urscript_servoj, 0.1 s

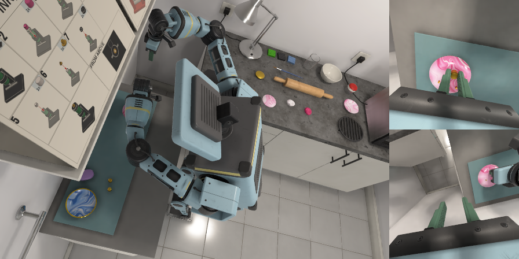R joints 146 55 -93 94 -73 108 -139, 499 -336 255, 0 0 -100, 0 100 0, 38. L joints 116 -12 -86 66 -95 93 -102, 481 -139 54, 0 0 -100, 0 100 0, 17. Torso joints 382. Camera 313 527 1250, -10 -48 -87, -94 -25 24
servoj([2.5464, 0.9545, -1.6213, 1.6366, -1.2715, 1.8828, -2.4200]) # right
rq_move(166) # right
servoj([2.0191, -0.2046, -1.4973, 1.1570, -1.6514, 1.6264, -1.7816]) # left
rq_move(216) # left
set_torso([0.382])

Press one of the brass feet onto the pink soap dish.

rq_move(255) # left
